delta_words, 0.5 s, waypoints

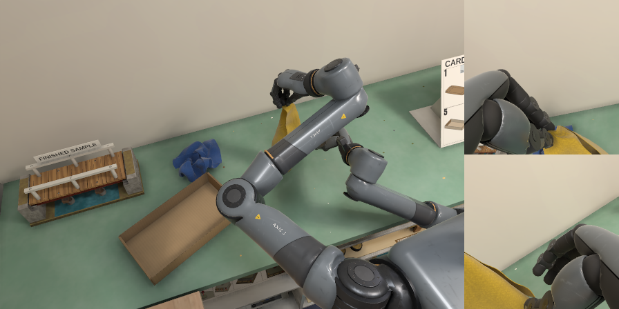R 198 866 756, -75 53 40, 47 0 88, 28, tips 17 25 123, 26 69 124, 6 69 125, -15 70 121. L 101 698 756, -19 97 17, 71 25 -66, 0, tips 16 -40 124, 24 -52 125, 6 -48 125, -13 -47 121. Camera 1027, -5 77 63, 100 7 0

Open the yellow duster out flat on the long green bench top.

R left 21 down 14 away 20 tipaway 0t500500500i500500500m500500500r500500500 L right 0t503482493i499513495m500505497r500500500
